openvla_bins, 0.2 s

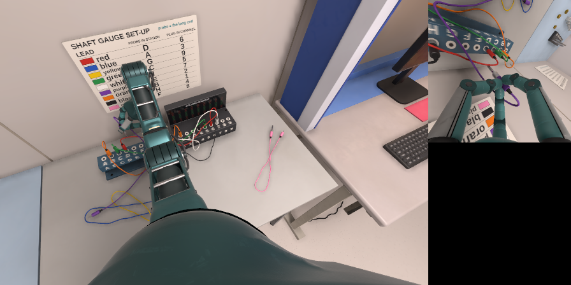R -326 -56 729, -68 51 53, -70 -23 -67, 3, tips 0 -3 146, 11 7 151, -12 7 151. Base. Camera 1646, 0 -56 -83

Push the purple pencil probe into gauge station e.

130 137 135 125 130 119 0 128 128 128 128 128 128 128 128 128 128 128 128
